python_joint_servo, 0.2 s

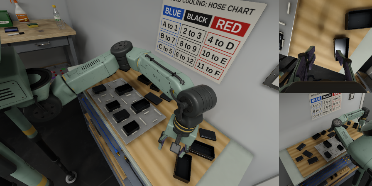R joints -1 108 83 99 -109 -94 -123, 541 -385 936, 0 1 -100, 40 -92 -1, 64. Torso joints 613. Base. Camera 280 -469 1392, 51 57 -65, 78 -62 7
arm.servo_j([-0.024, 1.891, 1.456, 1.729, -1.909, -1.634, -2.145])
arm.gripper.move(0.064)
torso.move(0.613)
base.move(0.000, 0.000, 0.000)

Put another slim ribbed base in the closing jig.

arm.servo_j([0.097, 1.885, 1.513, 1.574, -1.885, -1.621, -2.191])
